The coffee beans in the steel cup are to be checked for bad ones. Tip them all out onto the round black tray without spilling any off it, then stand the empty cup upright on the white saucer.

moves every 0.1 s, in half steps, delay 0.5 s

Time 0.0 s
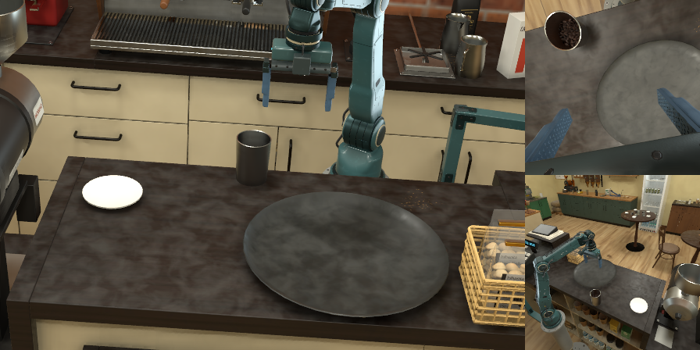C531 R528691627500600500600500497110

hold
R500502507499502502500
R497508520496506502500
R495516541492514504500
R491526563487522508500
R489532573482530511500
R487534575479532512500
R486534569478532513500
R486534564478530513500
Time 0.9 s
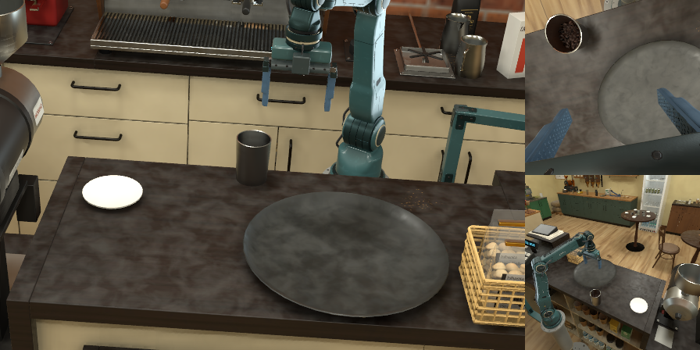C531 R528692629499600498600501494110

R486534557478530513500
R485536551478530513500
R486538547475532514500
R487538542475532514500
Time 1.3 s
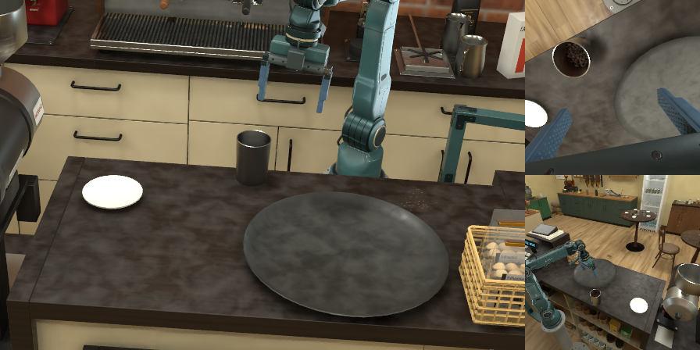C531 R525698643490599487596506474110

R487540535476530512500
R486542529476528512500
R486544522475526511500
R485542517476524510500
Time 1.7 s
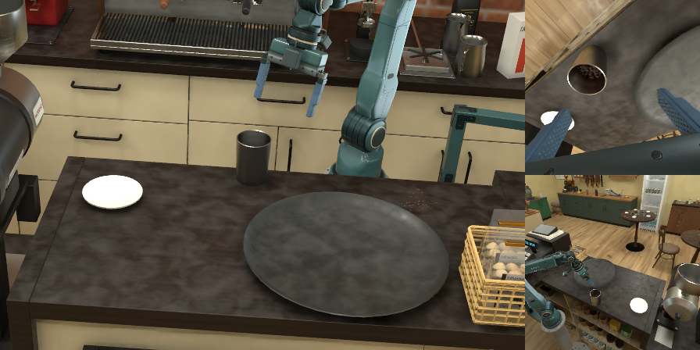C531 R522706654477594475588509454110

R489536509481520506500
R492526504486514505500
R496516502
R499506502497502500500
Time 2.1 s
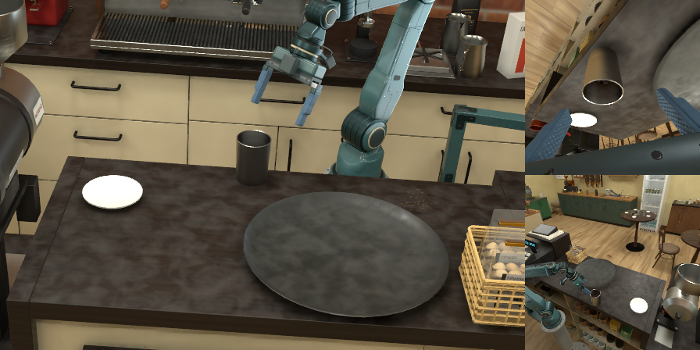C531 R520714661463586465576506435110

R500500500
hold
hold
R494510495499500502500
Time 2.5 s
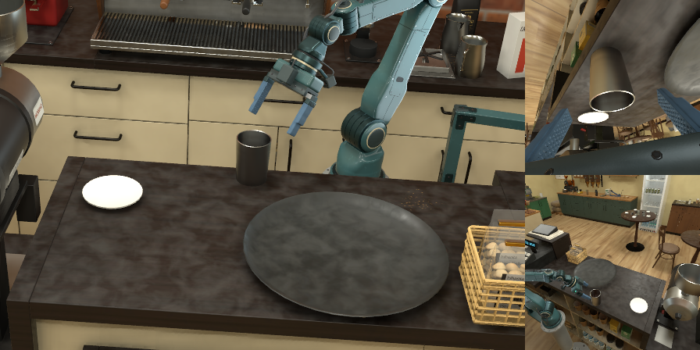C531 R518721663455580460567501426110

R488522489498502503500
R476542482495504506500
R466554475492504507500
R463560473491504509500
R466556475491504509500
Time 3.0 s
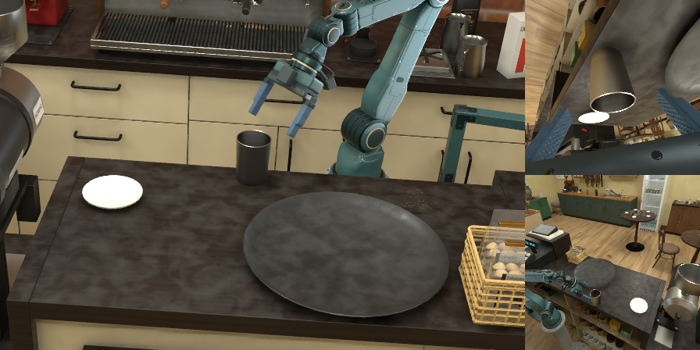C531 R518721663455580459567500426110

R474546478495502506500
R480536483496502505500
R487524488
R492514494
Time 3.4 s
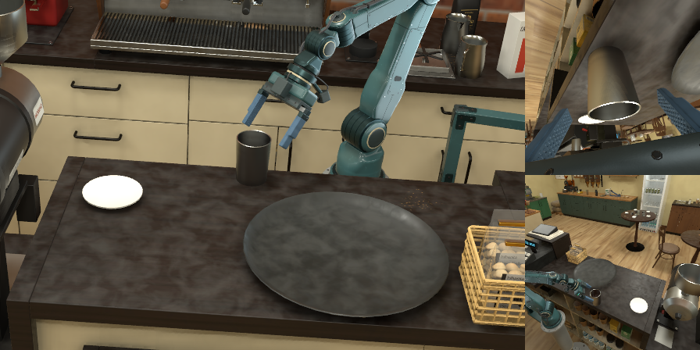C531 R513728659451577458566500425110

R495506496
hold
hold
R500500500500500500460
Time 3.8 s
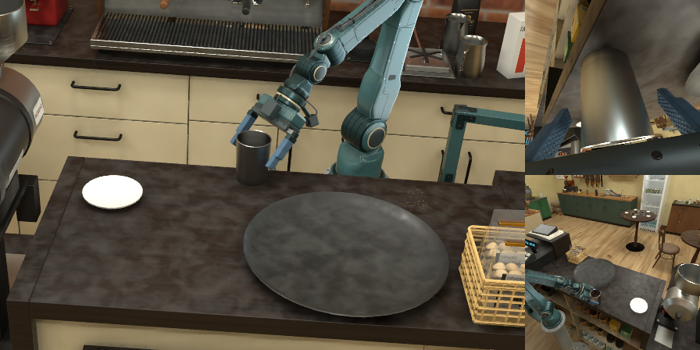C531 R508737655448573456564500423110

R500500500500500500460
R500500500500500500460
hold
R500500500500500500460
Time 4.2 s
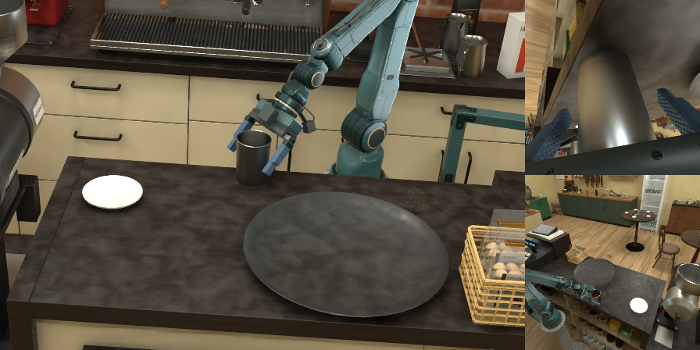C531 R506740654447572456564500423110

R500500500500500500460
R500498500500500500490
R500490500500500500490
R500476500500500500490
R499456502
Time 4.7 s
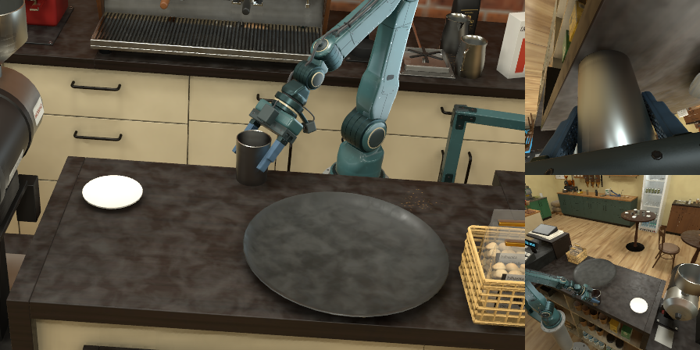C531 R506740654447572456564500423073

R499442502
R500446500
R501460498500502500500
R500480500
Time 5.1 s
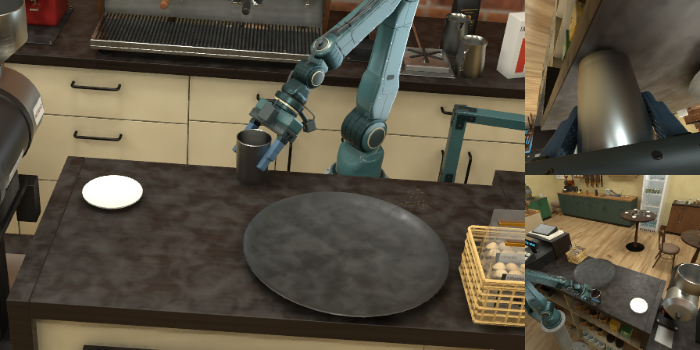C531 R506738654447572456564500423073

R500492500
hold
hold
hold
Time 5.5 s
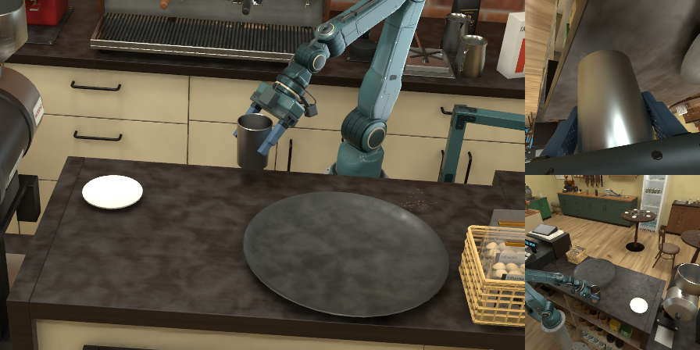C531 R506729654447572456564500423073

R508500493497500498500
R516500485491500491500
R531500471487502481500
R545500459483502473500
R557500450480502466500
R559500446480502463500
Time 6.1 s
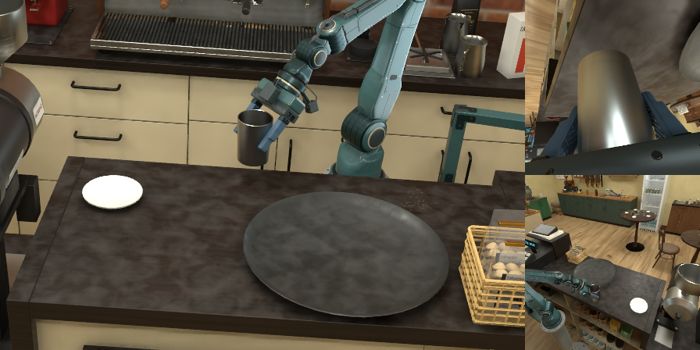C531 R506727654447572456563500423073

R560498445480502463500
R562498446480502463500
R563498447481502461500
R561498448482502460500
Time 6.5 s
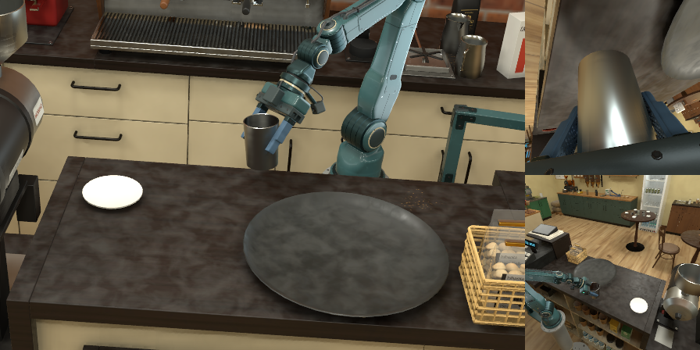C531 R512727649454574451562487422073

R561498448482502460500
R561498448482504460500
R559500449484504461500
R558500451484502461500
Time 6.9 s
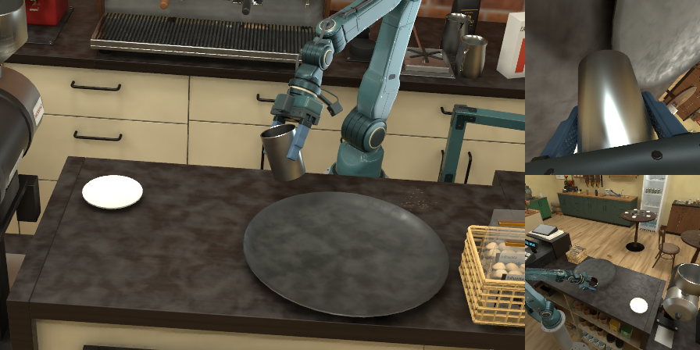C531 R522727639470576443555465424073

R557500452484502461500
R557500455485502459500
R556500457487502461500
R553500457487504461500
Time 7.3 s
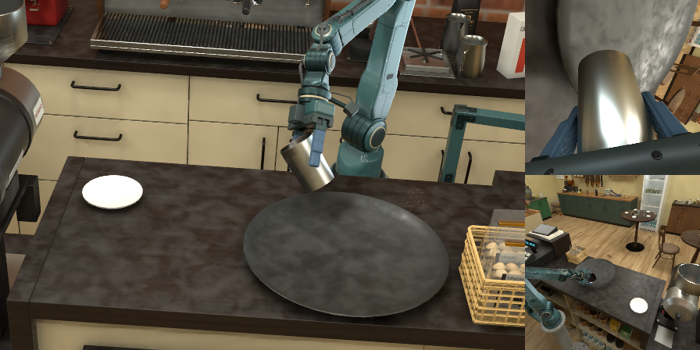C531 R536727627492573433538440430073

R552500459487504461500
R551500461485504459500
R550498462488504459500
R546498464488506459500
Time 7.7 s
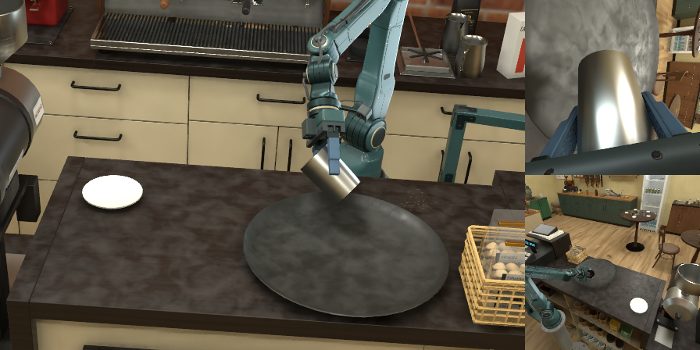C531 R548727618509566425518425436073

R545498466488506459500
R544498467490508460500
R546498464491506461500
R544498463491506461500
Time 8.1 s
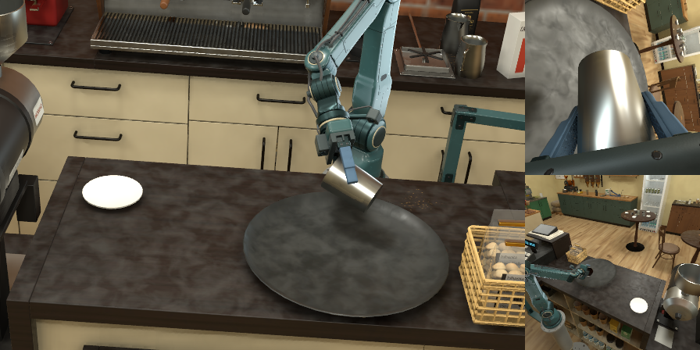C531 R558727609524554419495418443073

R544498460492504467500
R545498456493502475500
R545500449495500484500
R541502443495498486500
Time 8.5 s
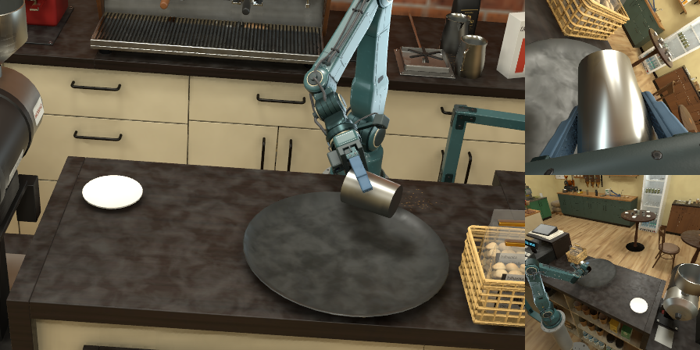C531 R567727602533540414469419451073

R538500438494498488500
R530500432492498487500
R519498427491500489500
R505498425491500491500
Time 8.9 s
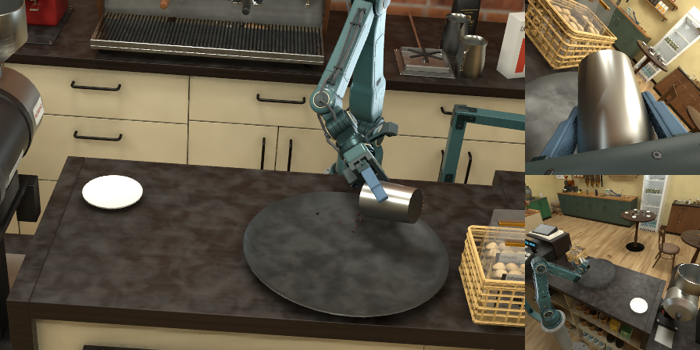C531 R576727594538527412450426456073

R491498424490500493500
R475496425490502493500
R458496432490502493500
R445496440491502496500
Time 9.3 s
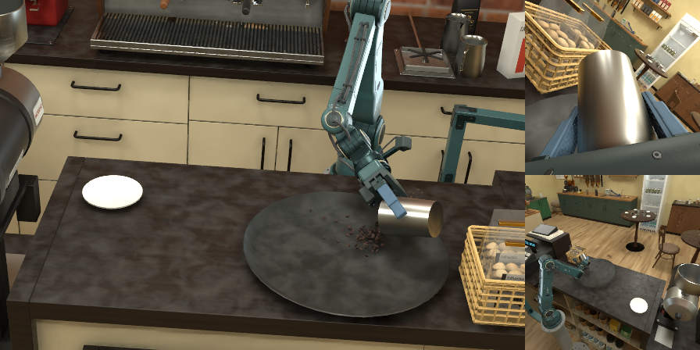C531 R584727582541520411444429458073

R433496453491504496500
R425494467492506497500
R417494484492508497500
R414496502495508496500
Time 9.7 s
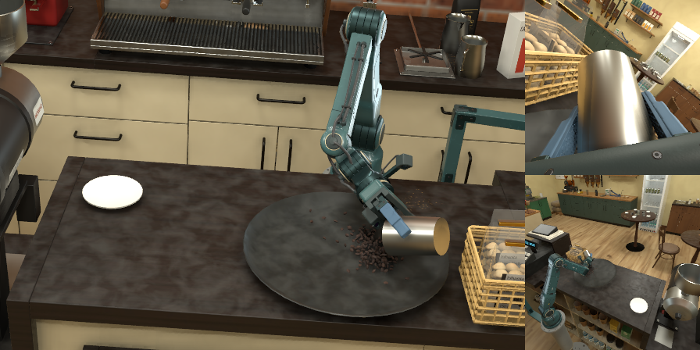C531 R583727567542512410440430462073

R419498520498508496500
R422496535499510494500
R433496550500510493500
R441494561501512488500
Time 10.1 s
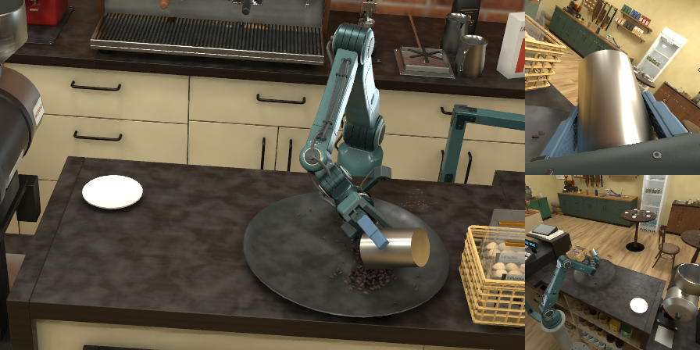C531 R571726557540506409437429468073

R453494567502510487500
R464494570502510487500
R472494569501510486500
R475494561499510484500
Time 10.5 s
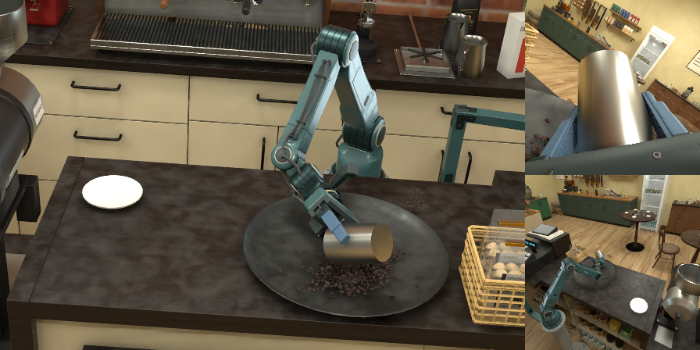C531 R554725560535503406433430473073

R481494546498508486500
R488496531499504492500
R494498515498502496500
hold
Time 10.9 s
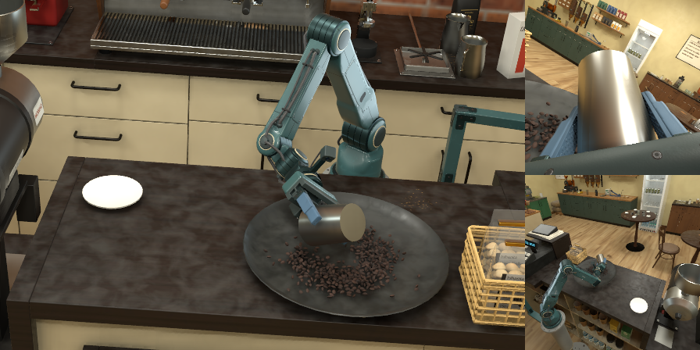C531 R544724573528501404426437478073

R500500500
hold
hold
hold
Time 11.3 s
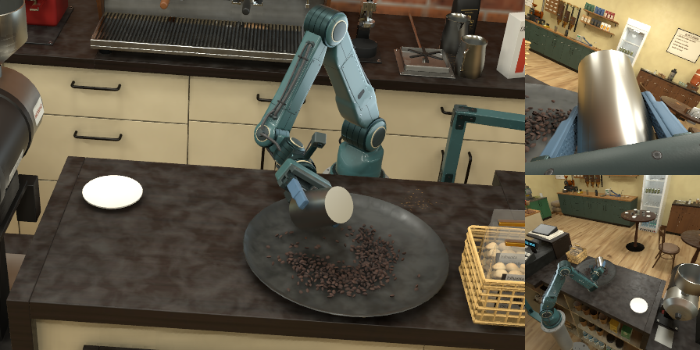C531 R540723582523499403420443482073

hold
R496500502504500505500
R489502505507498510500
R479506509511498518500
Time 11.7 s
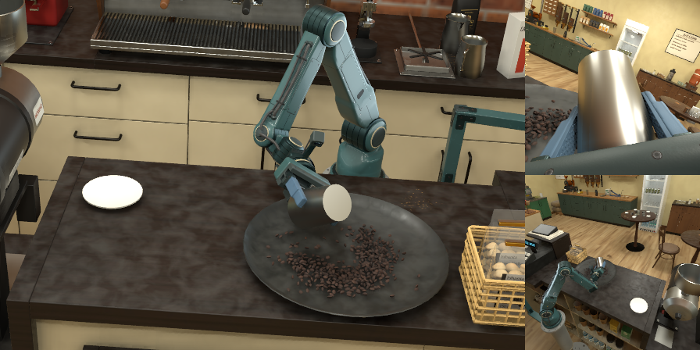C531 R540723583522498402419444483073

R468510514516498526500
R460510518521500533500
R456510520524500535500
R455510521524500535500
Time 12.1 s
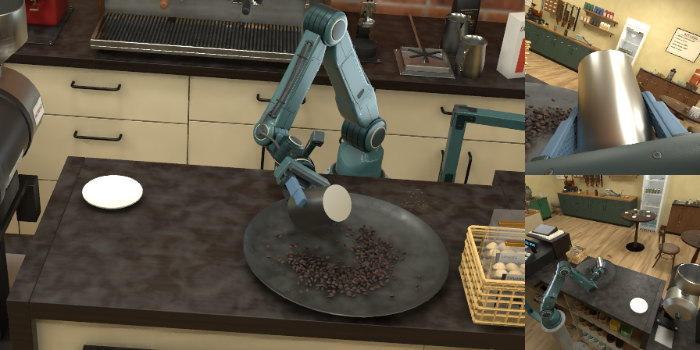C531 R539723584522500403420442482073

R453510520525500533500
R450510521525502533500
R446508523525502533500
R444508526524502535500
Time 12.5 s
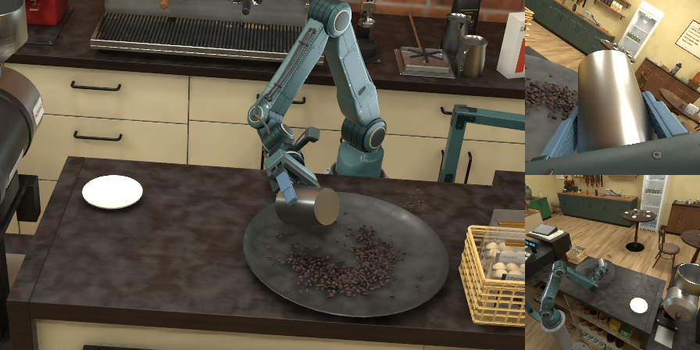C531 R533725586522515404432431474073

R441508526525502533500
R438506527525500533500
R436506527525500533500
R434504529525502533500
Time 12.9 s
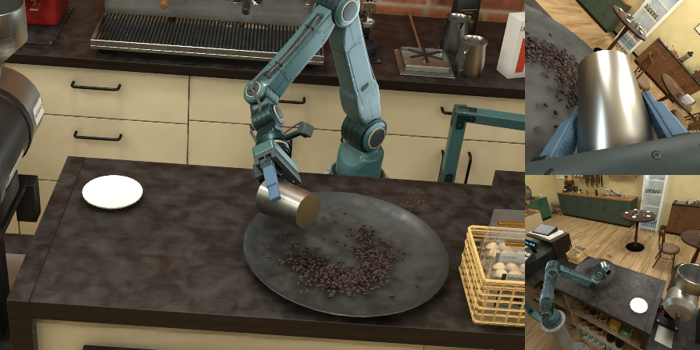C531 R523727591516536408450423461073

R433504530525502533500
R429504530526502532500
R425504532526500532500
R425502532526500532500
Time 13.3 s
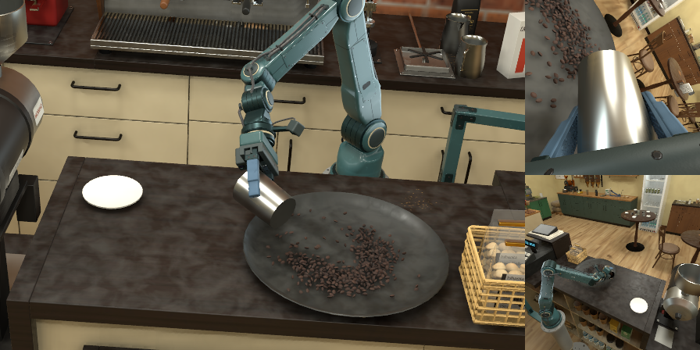C531 R511728596505554416468421448073

R422502535526500532500
R421500534528500530500
R420500535529500531500
R417500536528500533500
